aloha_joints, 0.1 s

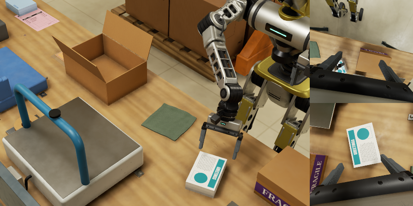R joints 103 -12 -122 58 -79 50 47, 570 117 85, 41 17 -90, 39 -92 0, 110. L joints 133 62 -97 110 121 -111 53, 340 276 321, 0 0 -100, 0 100 0, 110. Torso joints 416. Camera 1447 731 1234, -51 -54 -66, -73 69 0
[2.320, 1.085, -1.695, 1.923, 2.105, -1.944, 0.923, 1.00, 1.800, -0.202, -2.135, 1.009, -1.380, 0.867, 0.824, 1.00, 0.416]

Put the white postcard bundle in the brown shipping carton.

[2.320, 1.085, -1.695, 1.923, 2.105, -1.944, 0.923, 1.00, 1.793, -0.201, -2.137, 1.002, -1.383, 0.859, 0.819, 1.00, 0.416]
